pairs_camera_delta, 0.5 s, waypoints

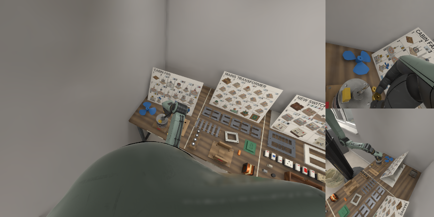R 30 40 996, 0 54 84, -38 -78 50, 7, tips 19 38 149, 21 73 150, 8 54 75, -14 51 68. Base. Head -17 57. Camera 1001, 0 -54 -84

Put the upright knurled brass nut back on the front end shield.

position x=+0 y=+11 z=+17 rotation rx=-0.1 ry=+1.0 rz=+0.9 grip=-7 thumb thumb_x=+1 thumb_y=+11 thumb_z=-3 index index_x=+2 index_y=-10 index_z=-3 middle middle_x=+0 middle_y=+0 middle_z=+1 ring ring_x=+0 ring_y=+0 ring_z=+0 | base forward=+0 left=+0 turn_left=+0.0
